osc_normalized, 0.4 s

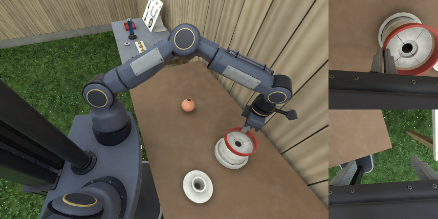R 375 -425 255, 0 0 -100, 0 -100 0, 110. L 619 78 144, -2 -1 -100, -58 -82 2, 4. Base. Camera 265 -208 681, 4 61 -79, 100 -8 -2

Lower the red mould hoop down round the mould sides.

[0.000, 0.000, 0.000, 0.000, 0.000, 0.000, -1.00, -0.001, 0.001, -0.044, 0.000, 0.000, 0.000, 0.99, 0.000, 0.000, 0.000]
